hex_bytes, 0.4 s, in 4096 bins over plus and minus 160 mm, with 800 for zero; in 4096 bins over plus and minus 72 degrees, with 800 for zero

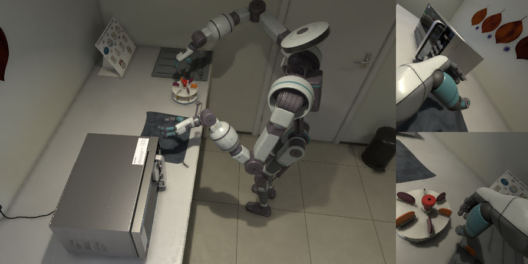R -82 1296 1796, 0 100 0, -98 0 -19, 30, tips 21 33 154, 34 83 155, 9 83 155. L -168 1249 1211, -90 26 36, 37 0 93, 56, tips 21 -20 153, 34 -96 154, 9 -96 154. Base. Camera 1439, 1 73 68, 100 -2 0

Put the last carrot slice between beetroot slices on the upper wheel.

3E06D1955804805983BED800800800800800800800800800800800800800800800873800800800800800800800800800800800800
